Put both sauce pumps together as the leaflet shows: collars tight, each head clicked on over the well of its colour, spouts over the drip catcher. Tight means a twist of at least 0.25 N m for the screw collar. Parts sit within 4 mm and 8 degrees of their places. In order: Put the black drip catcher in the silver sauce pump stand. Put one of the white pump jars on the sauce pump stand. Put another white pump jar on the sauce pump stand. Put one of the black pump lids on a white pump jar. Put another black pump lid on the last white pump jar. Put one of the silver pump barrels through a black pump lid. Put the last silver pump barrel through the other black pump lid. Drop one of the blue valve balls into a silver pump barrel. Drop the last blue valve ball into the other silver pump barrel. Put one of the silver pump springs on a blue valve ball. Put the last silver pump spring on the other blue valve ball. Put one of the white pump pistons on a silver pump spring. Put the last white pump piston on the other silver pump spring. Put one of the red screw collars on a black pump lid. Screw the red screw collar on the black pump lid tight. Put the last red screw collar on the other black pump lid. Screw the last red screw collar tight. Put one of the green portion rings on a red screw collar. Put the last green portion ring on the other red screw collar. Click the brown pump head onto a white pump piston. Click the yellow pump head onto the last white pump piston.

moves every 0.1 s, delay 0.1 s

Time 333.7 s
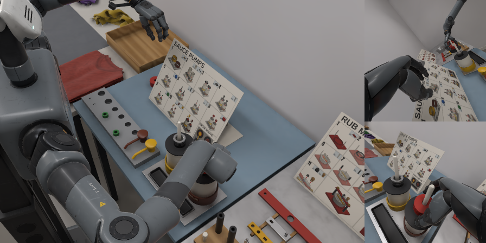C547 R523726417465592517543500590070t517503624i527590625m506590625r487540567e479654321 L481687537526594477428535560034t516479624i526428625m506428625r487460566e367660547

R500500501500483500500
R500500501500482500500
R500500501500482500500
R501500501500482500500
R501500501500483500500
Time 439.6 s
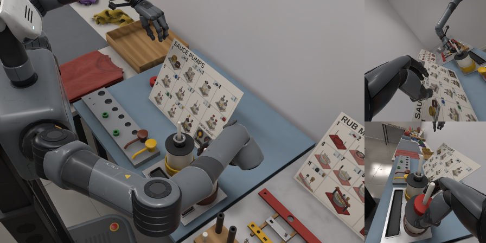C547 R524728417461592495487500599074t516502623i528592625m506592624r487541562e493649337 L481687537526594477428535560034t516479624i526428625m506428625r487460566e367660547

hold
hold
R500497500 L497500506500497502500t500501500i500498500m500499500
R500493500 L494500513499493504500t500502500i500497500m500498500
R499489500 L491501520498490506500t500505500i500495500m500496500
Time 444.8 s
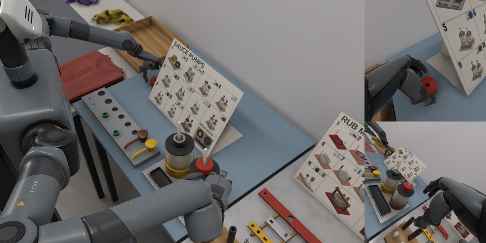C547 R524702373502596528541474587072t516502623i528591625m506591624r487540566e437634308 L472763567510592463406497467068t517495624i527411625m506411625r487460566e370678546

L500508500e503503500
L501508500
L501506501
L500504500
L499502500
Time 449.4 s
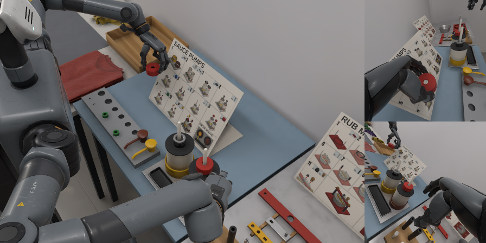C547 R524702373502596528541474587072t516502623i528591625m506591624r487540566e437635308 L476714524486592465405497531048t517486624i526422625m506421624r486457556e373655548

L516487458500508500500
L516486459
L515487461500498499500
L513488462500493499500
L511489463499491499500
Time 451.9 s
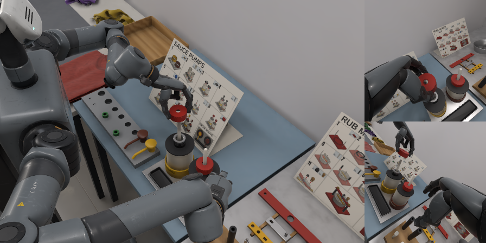C547 R524702373502596528541474588072t516502623i528591625m506591624r487540566e437634308 L501696447516592465412497453048t517486624i526422625m506422624r486457556e440680532

L499508500
L499508501
L499507501
L500504500
hold
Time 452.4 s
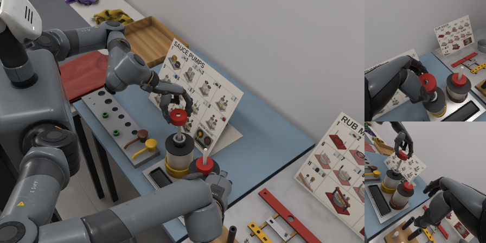C547 R524702373502596528541474587072t516502623i528591625m506591624r487540566e437634308 L501700446516593466413497451048t517486624i526422625m506422624r486457556e440681531

hold
hold
L500501500
L500503500
L500506500499500500500
L500507500
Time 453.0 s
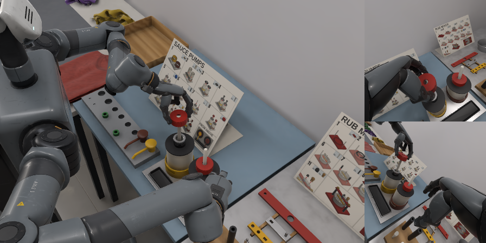C547 R524702373502596528541474587072t516502623i528591625m506591624r487540566e437634308 L501701446516592466413497451048t517486624i526422625m506422624r486457556e439682531

L500507501
L500507501
L500507500
L500506500499500499500
L500505500
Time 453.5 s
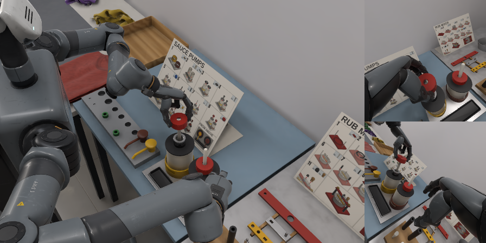C547 R524702373502596528541474587072t516502623i528591625m506591624r487540566e437634308 L501704446516592465413497451048t517486624i526422625m506422624r486457556e438684531

L500504500
L500502500
hold
hold
L500501500
L500502500
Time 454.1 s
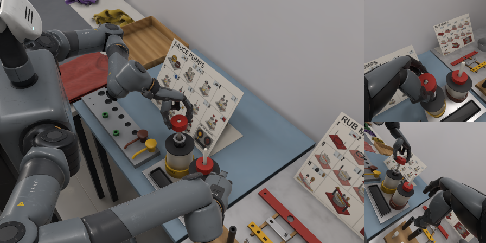C547 R524702373502596528541474587072t516502623i528591625m506591624r487540566e437634308 L501706446517592464413497451048t517486624i526422625m506422624r486457556e437685532

L499503500
L499504501
L500504501
L500504500
L500504500
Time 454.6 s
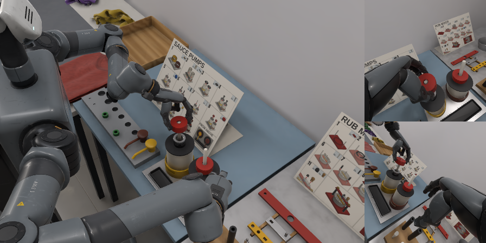C547 R524702373502596528541474587072t516502623i528591625m506591624r487540566e437634308 L501708446517592464413497451048t517486624i526422625m506422624r486457556e436685532

L500504500
L500505500
L499506500
L499507500
L500508500
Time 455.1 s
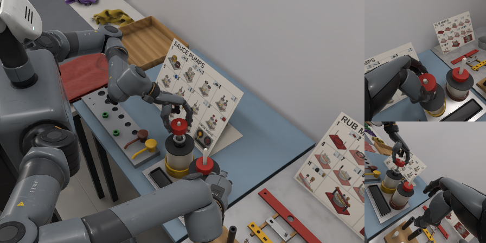C547 R524702373502596528541474587072t516502623i528591625m506591624r487540566e437634308 L501711446517592464413497451048t517486624i526422625m506422624r486457556e436687532

L500509499
L500509499
L500509500e498500501
L500509501
L500508501
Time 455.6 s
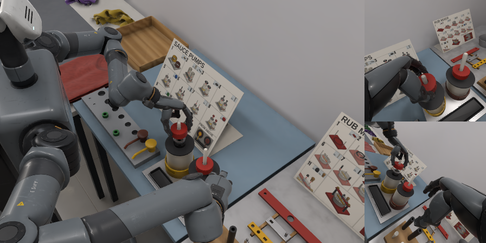C547 R524702373502596528541474588072t516502623i528591625m506591624r487540566e437634308 L501716446517592464413497451048t517486624i526422625m506422624r486457556e434688532

L500509501
L500509501
L499508500
L500506500
L500505500
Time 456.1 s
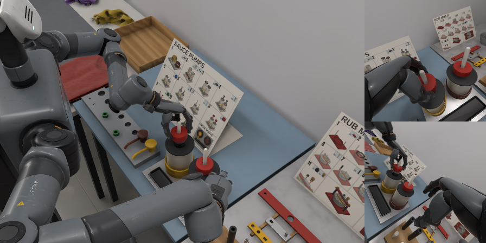C547 R524702373502596528541474587072t516502623i528591625m506591624r487540566e437634308 L501721446517592464413497451048t517486624i526422625m506422624r486457556e433690532

L500503500
hold
hold
L500501500m500508499
hold
L500502501
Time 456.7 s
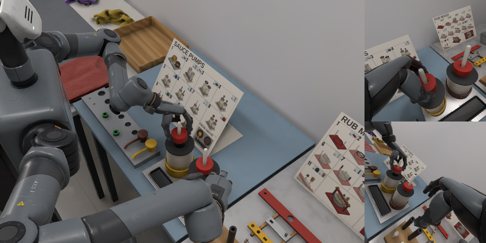C547 R524702373502596528541474587072t516502623i528591625m506591624r487540566e437634308 L501722446517592464413497451048t517486624i526422625m506422625r486457556e433691532

L500503501
L500504501
L499504500
L500504500
L500504500
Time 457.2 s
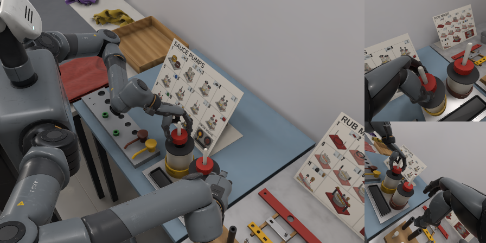C547 R524702373502596528541474587072t516502623i528591625m506591624r487540566e437634308 L501724446517592464413497451048t517486624i526422625m506422625r486457556e432691532

L500504500
L500504499
hold
L499503500
hold
hold
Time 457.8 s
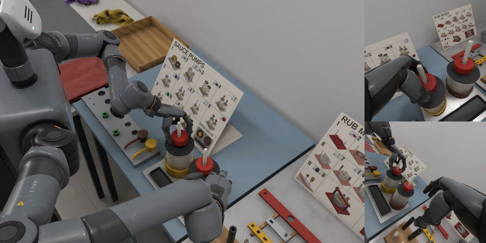C547 R523702373502596528541474587072t516502623i528591625m506591624r487540566e437634308 L501725446518592464413498451048t517486624i526422625m506422625r486457556e432692532

L500502500500503501500
L500502500500506501500
L500502500500510500500e495491508
L500502500500513500500
L500502500500514501500
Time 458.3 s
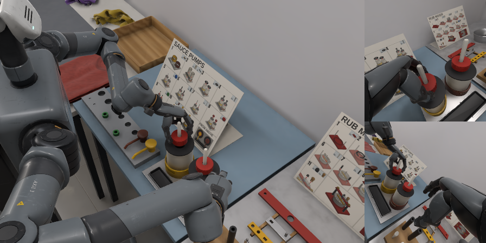C547 R523702373502596528541474588072t516502623i528591625m506591624r487540566e437634308 L501725447513592463407498463048t518486624i526422625m506422625r486457556e430689535

L500502500499514501500
L501502501499514500500
L501502501500515500500
L501502500500515501500
L501502501500514501500
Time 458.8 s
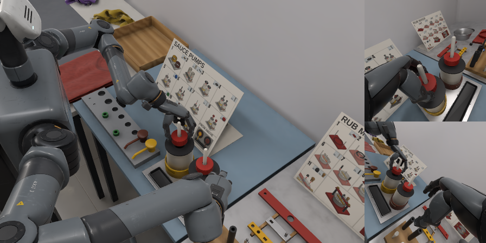C547 R523702373502596528541474587072t516502623i528591625m506591624r487540566e437634308 L502725447502592461401497489048t518486624i526422625m506422625r486457556e427684539

L501502501500514500500
L501502501500514500500
L500502501500514501500e500485505
L500502501500514501500
L501502500500514500500
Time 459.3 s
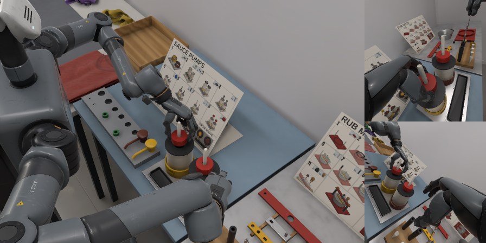C547 R523702373502596528541474587072t516502623i528591625m506591624r487540566e437634308 L502725447492592462401497514048t518486624i526422625m506422625r486457556e426677542

L501502500500514500500
L501502500500514501500
L501502500500515501500
L501502500500515501500t499483498i500508499m500507499
L501502500500514500500
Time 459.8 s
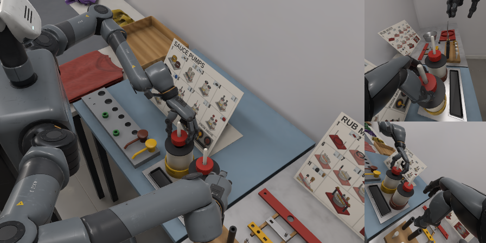C547 R523702373502596528541474587072t516502623i528591625m506591624r487540566e437634308 L502725447482592465408497540048t518486624i526422625m506422625r486457556e429670542

L500502501500514500500e508486497
Re499503499 L501502501500514501500
L501503500500514501500
L501503500500514500500
L501503501500515500500
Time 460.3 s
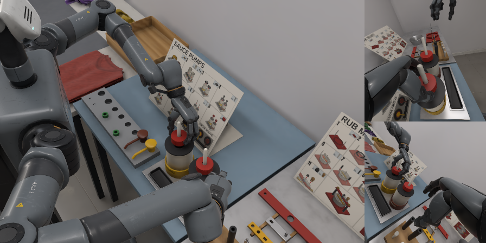C547 R523702373502596528541474587072t516502623i528591625m506591624r487540566e437635308 L502725447474592470421497562048t517486624i526422625m506422625r486457556e433665540

L501503500500515501500
L501502500500514501500
L501502500500514500500
L501502500500514500500
L501502500500515500500
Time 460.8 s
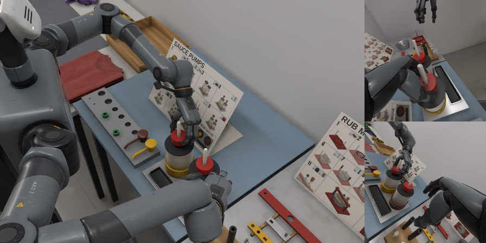C547 R523702373502596528541474587072t516502623i528591625m506591624r487540566e437635308 L503725447467592477438497578048t517486624i526422625m506422625r486457556e437667537

L501502500500515500500e512503490
L501502500500514500500
L501502500500514500500
L501502500500514501500
L501502500500515501500
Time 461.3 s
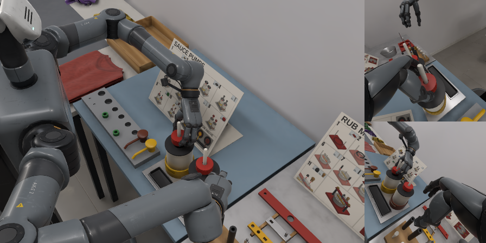C547 R523702373502596528541474587072t516502623i528591625m506591624r487540566e437635308 L503725447463592486460498592048t517486624i526422625m506422625r486457556e443669532

L501502500500515500500
L501502500501515500500
L501502500501514500500
L501502500500514500500
L500502500500514500500
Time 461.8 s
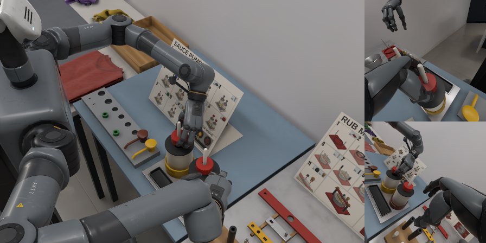C547 R523702373502596528541474587072t516502623i528591625m506591624r487540566e437635308 L504725447460592498488497599048t517486624i526421625m506421625r486457556e450672524

L500502500500512500500
L500502500500509500500e507497490
hold
hold
hold
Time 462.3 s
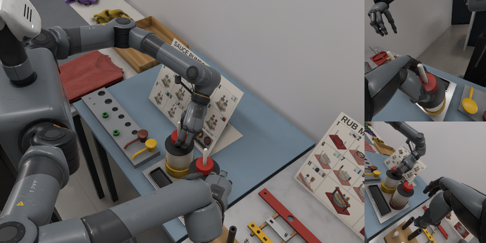C547 R523702373502596528541474588072t516502623i528591625m506591624r487540566e438634308 L504725447461592503501497600048t517486624i526421625m506421625r486457556e453671520

hold
Lt500488498i500506499m500506499
Lt500496500i500502500m500502500
Lt500501500i500499500m500499500
Lt500501500i500499500
Lt500501500i500498500m500498500
Lt500502500i500498500m500498500
Lt500505500i501494500m500494500r500501502
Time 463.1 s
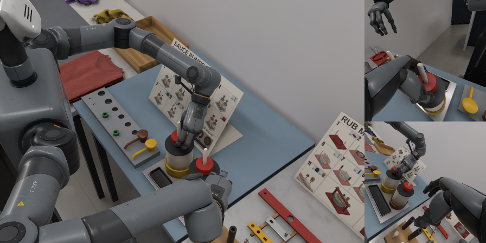C547 R524702373502596528541474587072t516502623i528591625m506591624r487540566e438634308 L504726447460592503501497600053t517489624i527419625m506419625r486457556e453672520

Lt500509500i501491500m500490500r500501505
L500499500t500507500m500492500r500501505
Lr500501505
Li500499500r500501505
Lr500501504
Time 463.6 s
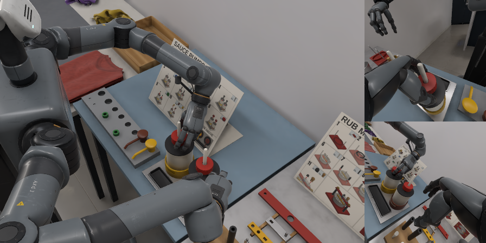C547 R524702373502596528541474587072t516502623i528591625m506591624r487540566e438634308 L504726447460592503501497600070t517497624i528410625m506410625r487459562e453671520

Lr500501503
hold
hold
L500500500500497500500r500500501
L500500501500492500500
L500500502500487500500
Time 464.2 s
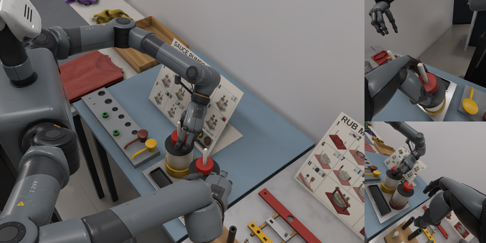C547 R524702373502596528541474587072t516502623i528591625m506591624r487540566e438634308 L504726447460592501496497600071t517497624i528410625m506410625r487460567e451671521

L499500501500484500500
L499500501500482500500
L499500501500481500500
L499500501500482500500
L499500501500482500500e486492516
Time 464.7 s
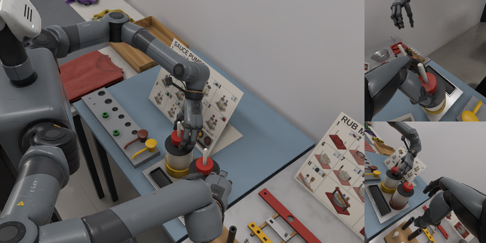C547 R524702373502596528541474587072t516502623i528591625m506591624r487540566e438634308 L503726447462592489464497593071t517497624i528410625m506410625r487460567e444671530

L500500501500482500500
L500500501500482499500
L499500501500482499500
L498500501500482500500
L499500501500482500500
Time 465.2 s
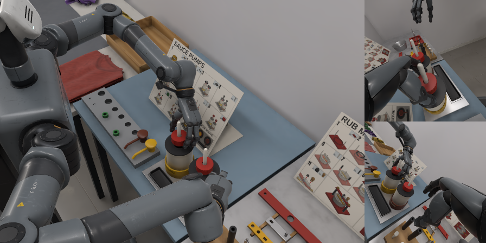C547 R524702373502596528541474587072t516502623i528591625m506591624r487540566e437635308 L503726447468592478438497578071t517497624i528410625m506410625r487460567e438667536

L499501501500482500500
L499500501500482500500
L498500501500482499500e490495507
L498500500500482499500
L498500500500481500500
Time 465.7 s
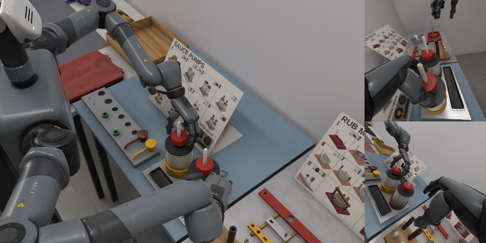C547 R524702373502596528541474587072t516502623i528591625m506591624r487540566e437635308 L502726448478592468414497550071t517497624i528410625m506410625r487460567e432664541

L499500500500481500500
L499500500499482500500
L499500500499482500500
L499500500500482500500
L499500500501482500500
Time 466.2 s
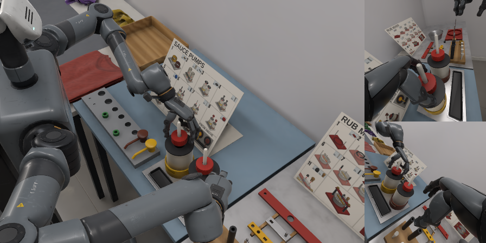C547 R524702373502596528541474587072t516502623i528591625m506591624r487540566e437635308 L502726447490592462402497518071t517497624i528410625m506410625r487460567e428672542

L499501500500482500500
L500500499500482499500
L499500499500482499500
L498500499500482500500e506511492
L498500500501482500500
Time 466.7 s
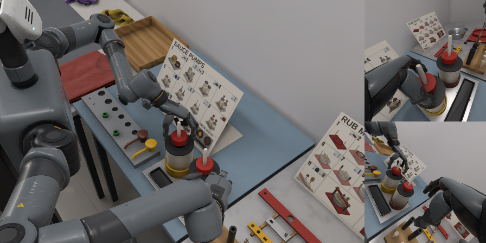C547 R524702373502596528541474588072t516502623i528591625m506591624r487540566e437635308 L502726447504592461401497484071t517497624i528410625m506410625r487460567e428681539

L499500500501482500500
L499500500500482500500
L499500499500482500500
L499500499500482500500
L499500499501482500500e514509485
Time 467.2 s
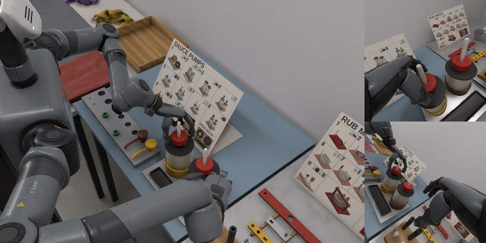C547 R524702373502596528541474588072t516502623i528591625m506591624r487540566e437635308 L501726447515592464411497455071t517497624i528410625m506410625r487460567e432686535

L499500499501482500500
L499501499501485500500
L499501499500488501500
L500500499500492501500
L500500500500495500500
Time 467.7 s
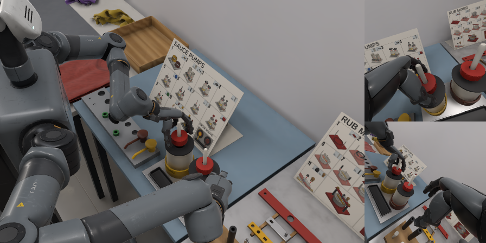C547 R524702373502596528541474587072t516502623i528591625m506591624r487540566e437635308 L501726446524592470426497432071t517497624i528410625m506410625r487460567e438691527

hold
L499500500501499500500
hold
L500500500500500500500
Lt500498500i500503500m500503500
